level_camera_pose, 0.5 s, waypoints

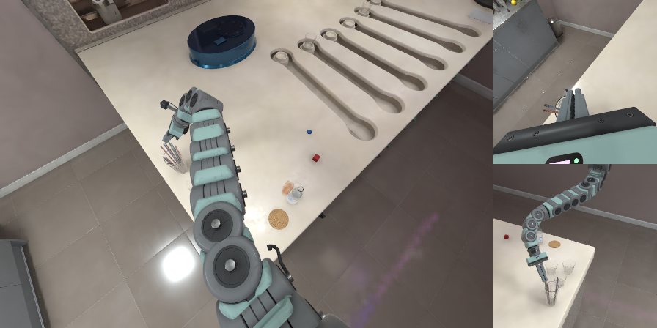R -366 682 456, -67 74 -8, 0 10 99, 4. Base. Camera 916, 0 90 43, 100 0 0
R408670364433574492500510599004 B500500500

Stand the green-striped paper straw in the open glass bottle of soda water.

R408644366433574492499510599006
